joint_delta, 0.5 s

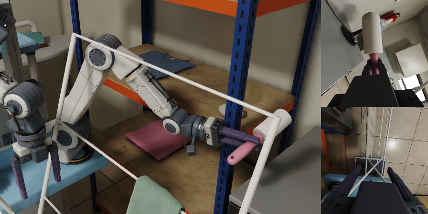R joints -30 -9 114 0 75 30, 518 -45 115, 0 0 -100, 0 -100 0, 80. L joints 28 20 118 -19 -52 85, 840 413 188, 97 23 5, 3 -31 95, 18. Torso joints 519. Camera 1212 -302 717, -63 61 -48, 69 72 1

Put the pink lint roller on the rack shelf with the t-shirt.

R500499501500499500500 L470307663526462399482
